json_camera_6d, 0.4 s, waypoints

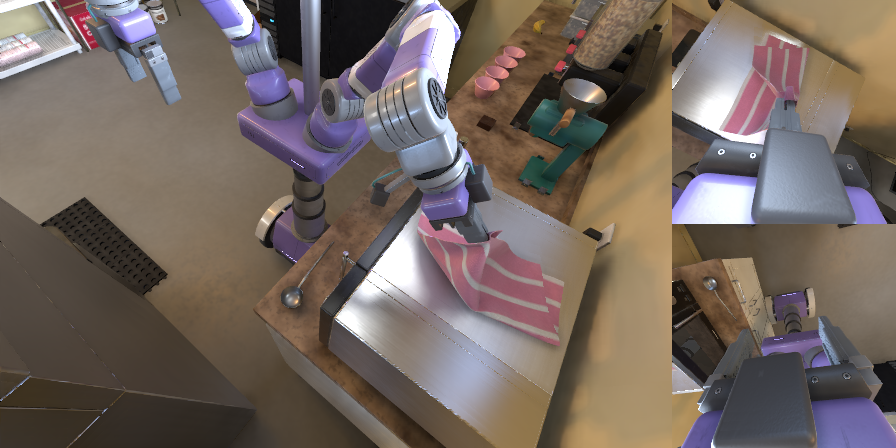R -336 -258 552, -6 54 84, -79 -54 29, 94. L 207 12 447, 59 59 55, -31 79 -52, 2. Camera 825, 6 -54 -84
{"right": {"position": [-0.336, -0.258, 0.552], "rotation": [-0.607, 0.649, -0.459, -0.793, -0.536, 0.291], "gripper": 0.094}, "left": {"position": [0.207, 0.012, 0.447], "rotation": [0.743, -0.138, -0.654, -0.314, 0.792, -0.524], "gripper": 0.002}}

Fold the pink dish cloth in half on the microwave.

{"right": {"position": [-0.336, -0.259, 0.553], "rotation": [-0.607, 0.648, -0.460, -0.793, -0.536, 0.291], "gripper": 0.094}, "left": {"position": [0.194, -0.014, 0.486], "rotation": [0.670, -0.011, -0.742, -0.521, 0.705, -0.481], "gripper": 0.005}}
